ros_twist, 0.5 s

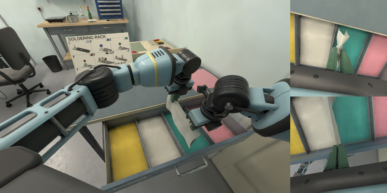R 487 -93 884, 14 10 -99, 58 -82 0, 2. L 621 0 883, 7 5 -100, 57 -82 0, 9. Base. Head 17 43. Camera 211 25 1262, 70 22 -68, 30 -95 0

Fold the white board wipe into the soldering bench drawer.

right_twist: {linear: {x: -0.001, y: -0.001, z: -0.093}, angular: {x: 0.00, y: 0.00, z: 0.00}}
right_gripper: {position: 0.000}
left_twist: {linear: {x: 0.000, y: 0.001, z: -0.094}, angular: {x: 0.00, y: 0.00, z: 0.00}}
left_gripper: {position: 0.005}
cmd_vel: {linear: {x: 0.000, y: 0.000}, angular: {z: 0.000}}
head: {pan: 0.00, tilt: 0.00}
